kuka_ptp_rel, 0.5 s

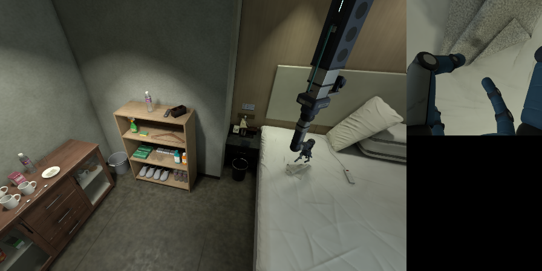R joints -5 -6 95 -12 -88 -70, 258 39 109, 0 1 -100, 5 100 1, 41, tips 0 -28 146, 113 0 131, 0 29 147, -110 0 133. Torso joints 475. Base. Camera -1298 -918 1529, 29 75 -60, 93 -37 0

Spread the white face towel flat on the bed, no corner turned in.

PTP_REL {A1 -5.33, A2 1.01, A3 -5.53, A4 8.71, A5 4.51, A6 -2.20}
GRIP(52.2)
SET_thumb({thumb_x 0.0, thumb_y -7.3, thumb_z 0.0})
SET_middle({middle_x 0.0, middle_y 6.9, middle_z -0.1})
